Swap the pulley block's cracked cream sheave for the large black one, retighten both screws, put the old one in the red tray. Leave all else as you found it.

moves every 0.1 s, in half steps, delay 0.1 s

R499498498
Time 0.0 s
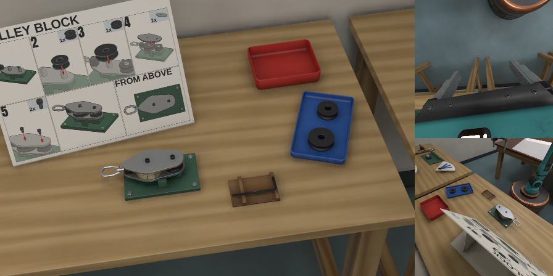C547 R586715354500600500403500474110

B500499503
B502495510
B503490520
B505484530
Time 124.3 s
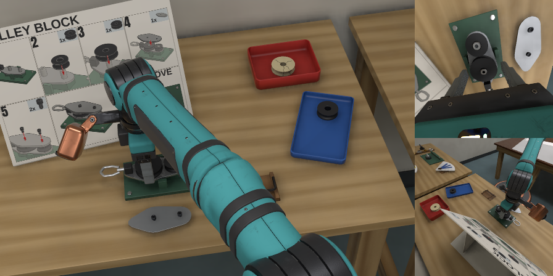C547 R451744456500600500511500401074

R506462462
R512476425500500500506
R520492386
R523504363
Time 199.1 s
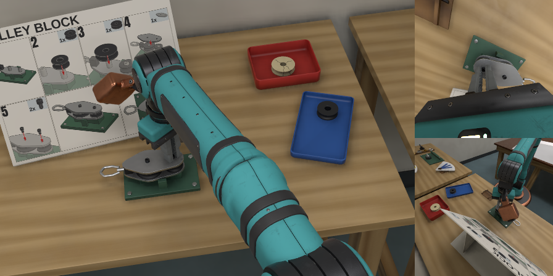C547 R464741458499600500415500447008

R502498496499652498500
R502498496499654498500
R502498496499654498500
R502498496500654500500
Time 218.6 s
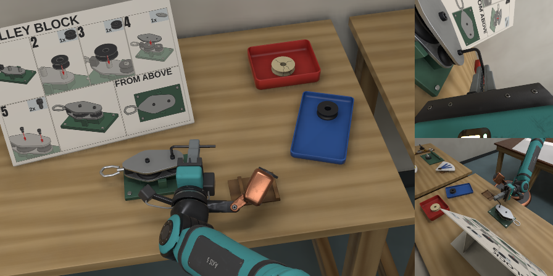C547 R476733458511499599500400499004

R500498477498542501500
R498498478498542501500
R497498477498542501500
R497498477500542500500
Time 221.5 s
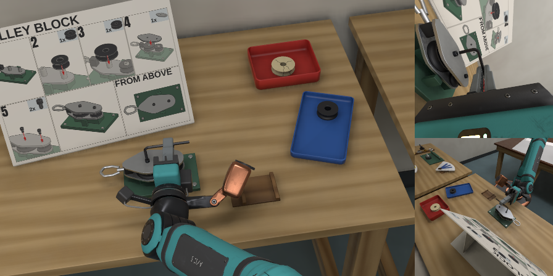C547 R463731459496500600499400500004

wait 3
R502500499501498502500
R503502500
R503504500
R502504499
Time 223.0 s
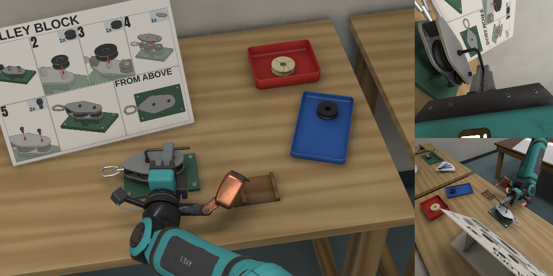C547 R463733458510500600500400500004

R502496480500542500500
R503496478500544500500
R500496477500546500500
R499496476501546502500
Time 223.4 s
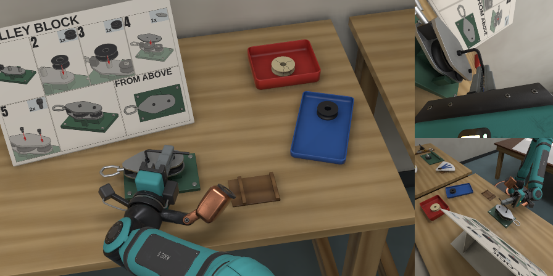C547 R464733455532500595499400500004

R498496474501548502500
R496496475501546502500
R494496476500540500500
R495496481500532500500
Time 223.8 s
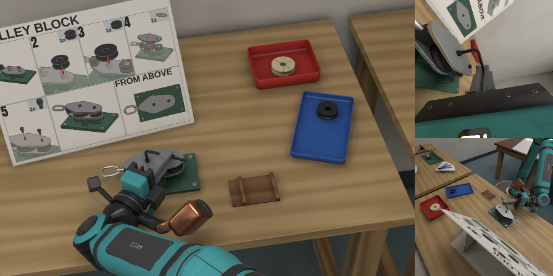C547 R463733452554500584500400500004

R496496485
hold
hold
hold
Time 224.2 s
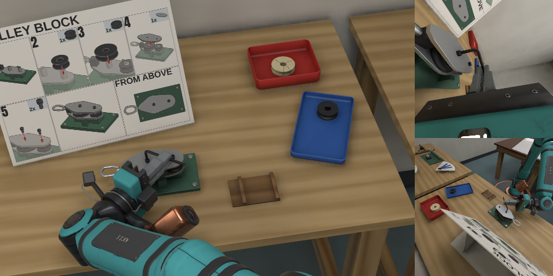C547 R463733451561500579499400500004

R498496491500502500500
hold
hold
R500496497500496500500
R503496500500492500500
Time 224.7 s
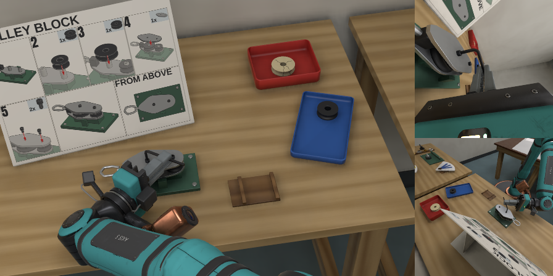C547 R463733451561500579499400500004

R504494502
R503488500501494502500
R503482500501496502500
R508476497501502507500
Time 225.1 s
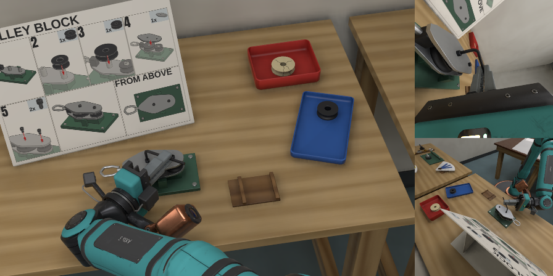C547 R463732452559500581499400501004

R529476492498522530500
R553484487493544559500
R572492482491564580500
R581500477492574595500
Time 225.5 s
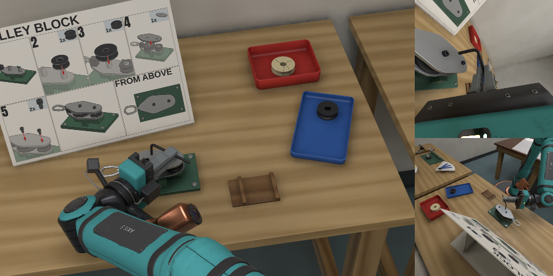C547 R469730451570516570523403500004

R579506474496580596500
R576510474499584597500
R570514473502588594500
R569516474505590595500
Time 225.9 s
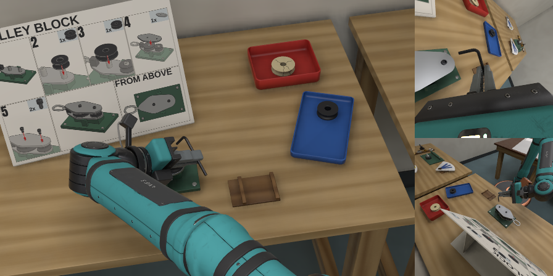C547 R481731447575555537564426480004

R564520475507592593500
R563524477510594591500
R560528479509596589500
R556532481509598587500
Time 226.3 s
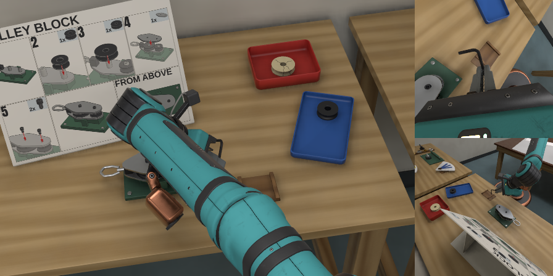C547 R491736443551586508572463442004

R555534483509600587500
R555536485508600585500
R554540488508600585500
R552540492507594581500
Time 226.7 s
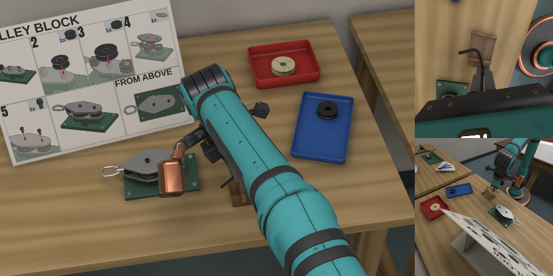C547 R500742441508600496540493409004

R539542495505570559500
R523544497
R509544498501516514500
R503542498
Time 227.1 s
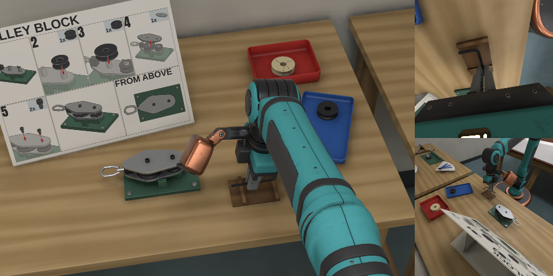C547 R504749441482598500512502401004

R503532498
R503526498
R503518498
R502510499
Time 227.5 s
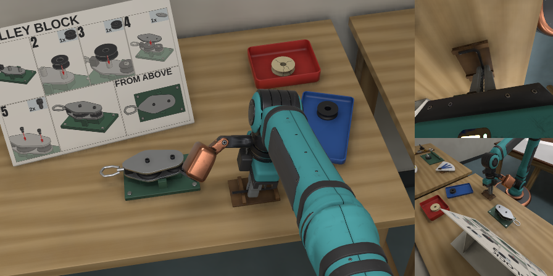C547 R504754441481598500511502401004

R500504497
R500500497
hold
hold
hold
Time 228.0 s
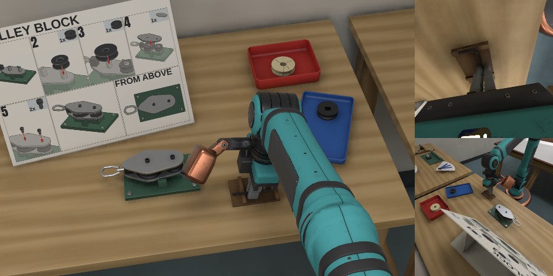C547 R504755441481598500511502401004

R500498497500500500520
hold
hold
R502498499
R502494499
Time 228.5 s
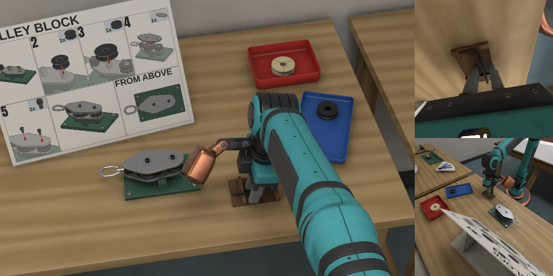C547 R504755441481598500511502401024

R502478499
R500458497
R500442497
R502434496
R506418488501500492500
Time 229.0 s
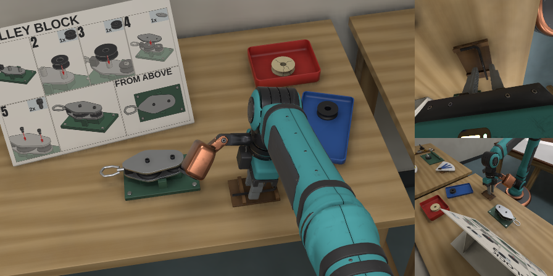C547 R504749441481598500511502401024

R510400477501500482540
R513380465501500472540
R514376459500502467540
R511406469500502474520
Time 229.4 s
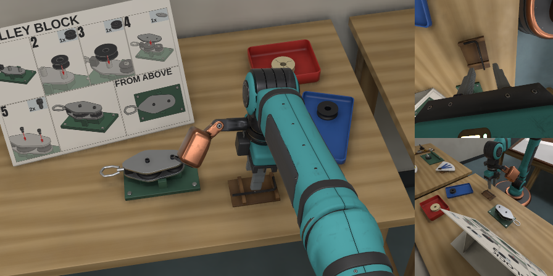C547 R505734437491600500512501401061

R508442481
hold
hold
hold
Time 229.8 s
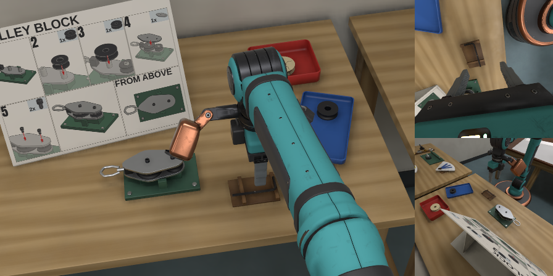C547 R507725435500600500511500401070

hold
hold
R500498497
hold
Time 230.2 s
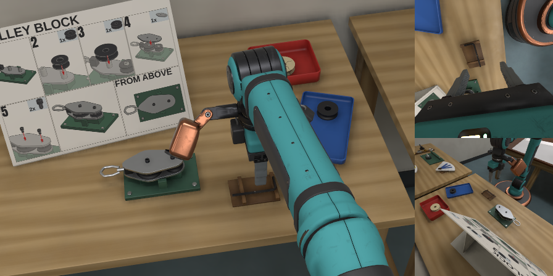C547 R507725435500600500511500401070

hold
hold
hold
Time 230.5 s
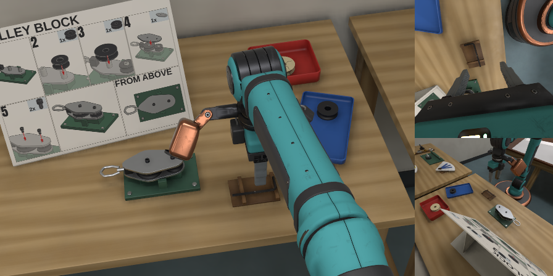C547 R506725435500600500511500401070

hold
hold
hold
hold
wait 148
done
